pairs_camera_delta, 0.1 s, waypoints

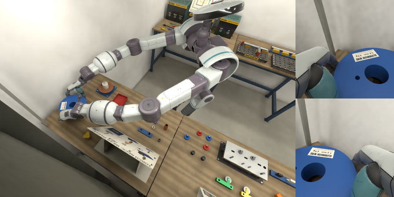R -589 3 1133, -6 86 51, -100 -6 -2, 97, tips 3 -1 150, 21 123 152, 5 109 154. L -571 129 1038, -16 24 96, 96 -18 20, 95, tips 2 -1 151, 21 -122 153, 5 -112 154. Base. Camera 1000, 6 -59 -80

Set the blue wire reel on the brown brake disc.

R: position x=+8 y=-2 z=-42 rotation rx=-1.0 ry=-1.9 rz=-1.4 grip=-16 thumb thumb_x=+18 thumb_y=+18 thumb_z=+4 index index_x=+8 index_y=-18 index_z=+3 middle middle_x=+1 middle_y=-2 middle_z=+0 | L: position x=-1 y=-40 z=-13 rotation rx=+0.9 ry=+0.3 rz=+1.7 grip=-16 thumb thumb_x=+19 thumb_y=-14 thumb_z=+4 index index_x=+8 index_y=+15 index_z=+3 middle middle_x=+1 middle_y=+3 middle_z=+0 | base forward=+0 left=+1 turn_left=+0.0
